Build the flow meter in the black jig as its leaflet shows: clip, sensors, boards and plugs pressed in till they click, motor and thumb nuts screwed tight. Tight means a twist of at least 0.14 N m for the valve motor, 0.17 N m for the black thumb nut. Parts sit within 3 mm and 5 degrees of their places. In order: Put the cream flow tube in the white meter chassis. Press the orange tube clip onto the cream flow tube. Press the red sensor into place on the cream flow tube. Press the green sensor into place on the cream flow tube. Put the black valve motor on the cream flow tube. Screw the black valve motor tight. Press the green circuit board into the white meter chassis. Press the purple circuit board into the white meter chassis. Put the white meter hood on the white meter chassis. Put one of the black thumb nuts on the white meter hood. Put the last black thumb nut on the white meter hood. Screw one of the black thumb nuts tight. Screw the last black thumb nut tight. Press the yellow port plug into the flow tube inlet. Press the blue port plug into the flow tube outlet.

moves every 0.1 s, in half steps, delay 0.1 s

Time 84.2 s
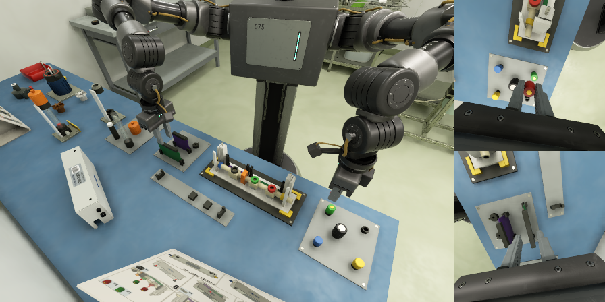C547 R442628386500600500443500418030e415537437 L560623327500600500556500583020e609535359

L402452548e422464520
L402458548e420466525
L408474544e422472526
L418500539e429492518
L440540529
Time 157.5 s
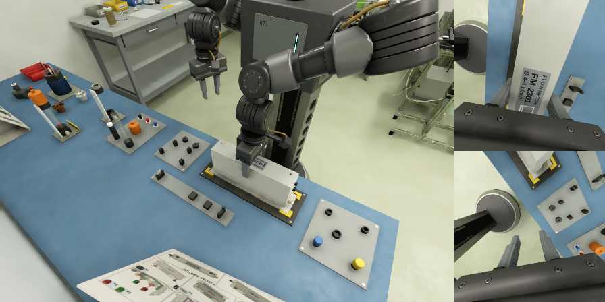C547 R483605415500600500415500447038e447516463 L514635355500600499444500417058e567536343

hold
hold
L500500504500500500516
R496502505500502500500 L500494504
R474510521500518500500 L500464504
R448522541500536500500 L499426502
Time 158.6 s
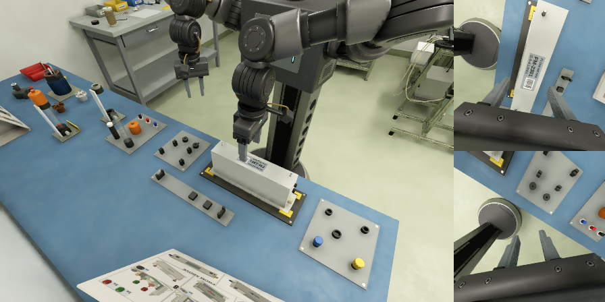C547 R463613431500600500400500493038e430526482 L510613360500600500454500411064e567523349

R415536564500558500500 L427502565500436500494e423506539
R413536563500558500500 L422506573500432500500
R415534562500556500500 L422506573500432500495
R424532557501552503500 L422508573500430500500
R439526548501544503500e482524558 L422512572500428500494e419518559
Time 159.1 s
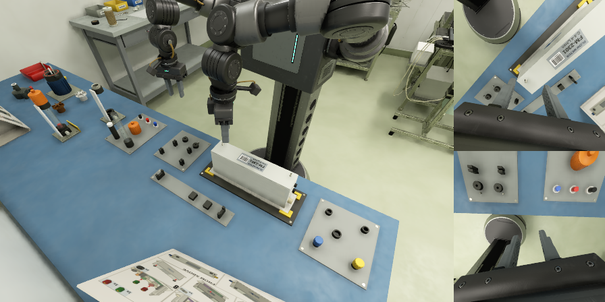C547 R440623447501600500410501543038e420535503 L491613377500600500509500400053e546527361

R464516528502526501500e492510534 L422520572500430500500e421522564
L423528570499432502495e424528568
L425546570499432502500e425544566
L431562562499436502496
L443584554500448500500
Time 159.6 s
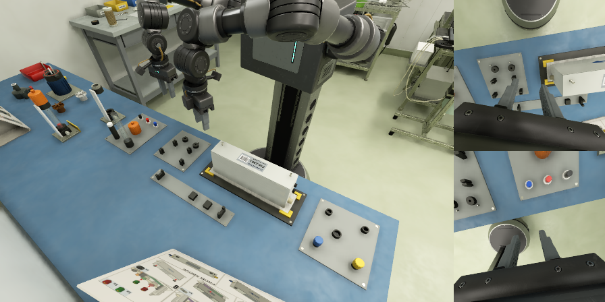C547 R434626452500600500418500557038e419537507 L472621395501600500565499424038e526536377

L454596542499460502500
L473596523499476502500
L487584510499488502500
L497552501
hold
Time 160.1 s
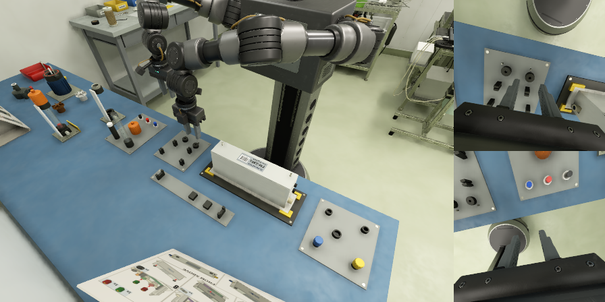C547 R434626452500600500417500556038e419537507 L463643402501600500582499443038e517553384

hold
hold
hold
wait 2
L502502496
hold
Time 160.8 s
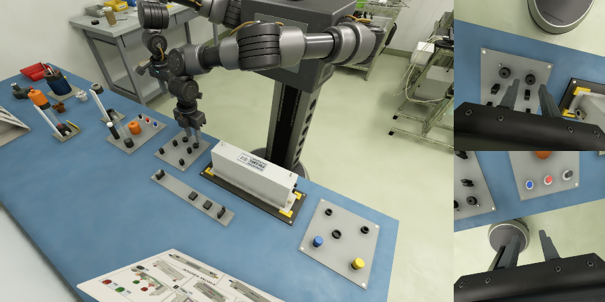C547 R434626452500600501417500556038e419537507 L463644402500600500582500443038e518553383

hold
hold
R500498500 L502518496
R500498500499500502500 L502536494
L502546496
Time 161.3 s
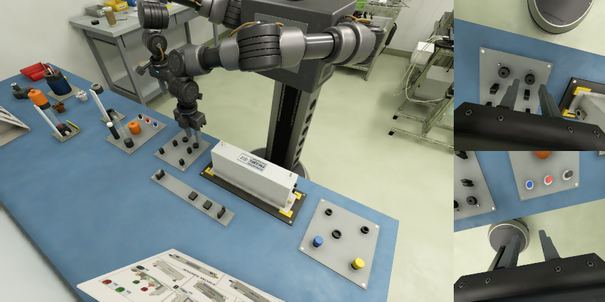C547 R434625452500600500417500556038e419536507 L463647401500600500582500443038e517556383

L501542498502500501476
L500526500
hold
hold
hold
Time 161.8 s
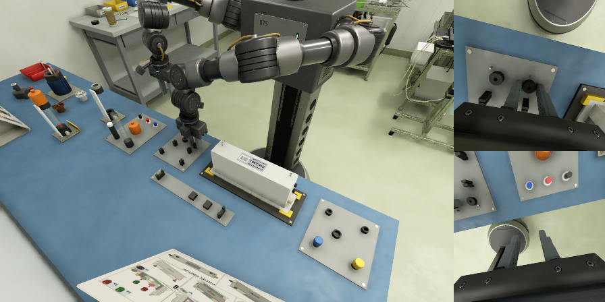C547 R434625451500600500417500556038e419536507 L463654401500600500582500443022e517560382

hold
L501494498
L503468497500498500500
L507436494500494500500
L517412485500488500500
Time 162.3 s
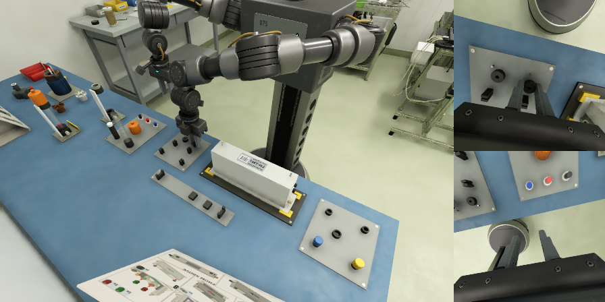C547 R434626451500600500417500556038e419536507 L464647400500600500583500445022e518556381

R504498495 L529404477500482500500e532430470
R515498465 L544406467501474498500e544422462
R528498434 L557416457501466498500e553426455
R539502408 L566432445501458498500e565430449
R544506395 L573442440501454498500e573438446
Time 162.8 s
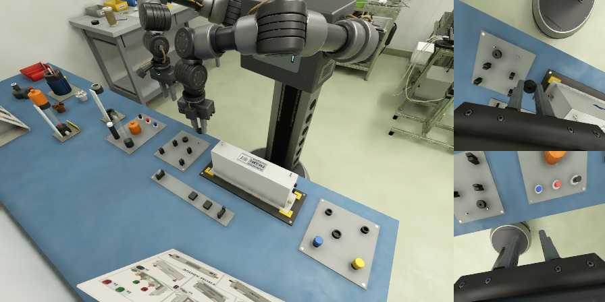C547 R439625440500600500417500556038e421535495 L475625392500600500594500467022e531537370

R546514391 L580452438501450498500e578454439
R546524396 L583462437500448500500e582462439
R542544405498500499500 L584472435500446500500e584466444
R535562417 L586478434501446498500e585476447
R521574444 L587482432501446498500e588488446
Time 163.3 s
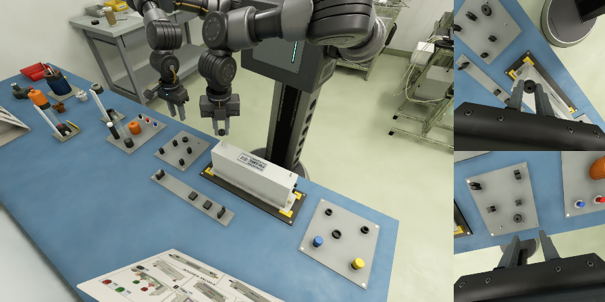C547 R450634415500600501417500556038e429541468 L496616376499600500599501513022e552528355

R511572470 L585488432501446498500e589496448
R505548489 L587492432501444498500e589492457
R501518498 L586494434501446498500e590486466
L585496436498446499500e591492469
L588500435498446499500e591504469
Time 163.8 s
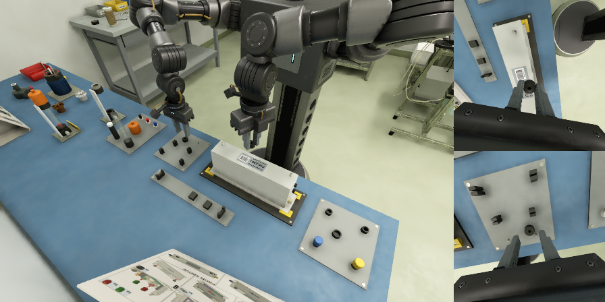C547 R451644411500600500417500556038e431548462 L518614358500600500582500558022e576525345

R500500500 L587502432501446498500e592512471
L585504432501446498500e591514475
L578504439500450500500
L563502453498460499500
L537500474498478499500
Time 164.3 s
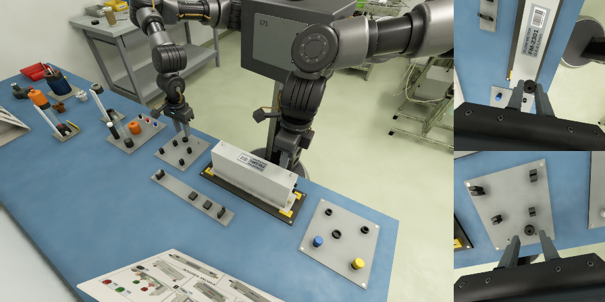C547 R451644411500600500417500556038e431548462 L539615343500600501549500587022e598529339

hold
L498500499
L497500501501500498500
L500500500
hold
